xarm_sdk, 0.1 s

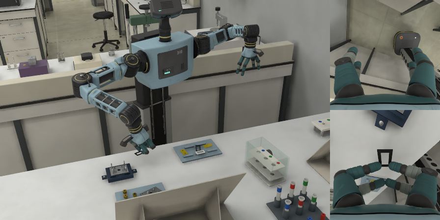R 399 -382 74, -2 28 -96, -100 -6 1, 12, tips 19 -14 109, 19 14 109, -19 8 105, -19 -8 105. L 278 402 211, 0 0 -100, 0 -100 0, 112, tips 19 66 131, 19 -66 131, -19 -66 131, -19 66 131. Base. Camera 1520 -1049 988, -72 50 -48, 59 81 -4
right.set_servo_cartesian([399.2, -381.9, 74.1, 179.6, 16.5, -86.6])
right.set_gripper_position(91)
right.move_thumb(18.6, -13.9, 109.1)
right.move_index(18.6, 14.3, 109.3)
right.move_middle(-18.6, 7.7, 105.4)
right.move_ring(-18.6, -7.6, 105.5)
left.set_servo_cartesian([278.4, 402.4, 211.1, -180.0, 0.1, 0.0])
left.set_gripper_position(850)
left.move_thumb(18.6, 66.1, 131.0)
left.move_index(18.6, -66.1, 131.0)
left.move_middle(-18.6, -66.1, 131.0)
left.move_ring(-18.6, 66.1, 131.0)
base.move(0.0, 0.0, 0.0)

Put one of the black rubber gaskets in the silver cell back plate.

right.set_servo_cartesian([397.6, -445.3, 70.4, 179.5, 12.1, -104.0])
right.set_gripper_position(0)
right.move_thumb(18.6, -8.9, 106.3)
right.move_index(18.6, 6.3, 104.3)
right.move_middle(-18.6, 8.1, 104.5)
right.move_ring(-18.6, -8.1, 104.5)
left.set_servo_cartesian([278.3, 402.5, 211.1, -179.9, 0.1, 0.0])
base.move(-0.1, -0.1, 0.0)
